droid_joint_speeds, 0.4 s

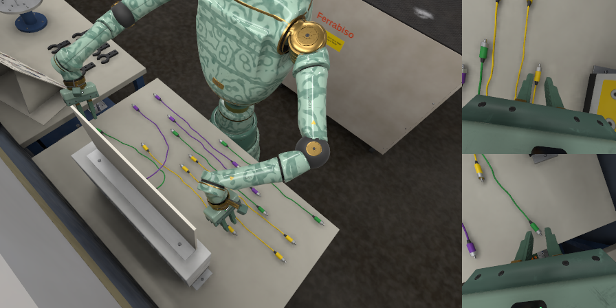R joints 49 37 -44 71 97 -86 -42, 566 -263 77, 20 39 -90, 98 -15 15, 25. L joints 66 47 -86 84 87 -107 165, 481 390 52, 0 43 -91, 100 -3 -1, 24. Torso joints 423. Base. Camera 721 507 982, -41 -28 -87, -68 73 9

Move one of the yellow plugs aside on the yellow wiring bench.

[0.00, 0.00, 0.00, 0.00, 0.00, 0.00, 0.00, 0.78, -0.07, -0.03, 0.00, -0.12, -0.09, 0.11, -0.06, 0.78, 0.000, 0.000, 0.000, 0.000]
